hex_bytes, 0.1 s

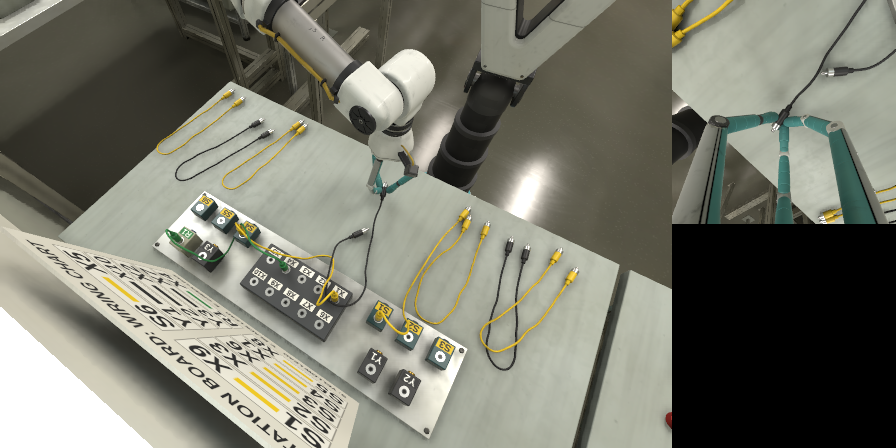R 95 643 422, -1 100 0, -99 0 16, 8, tips 0 -16 199, 2 4 198, -8 5 197. Base. Camera 688, -2 89 46, 100 2 0

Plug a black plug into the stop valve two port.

7E578481B7FB7FB8D0FFF800800800800800800800800800800800800
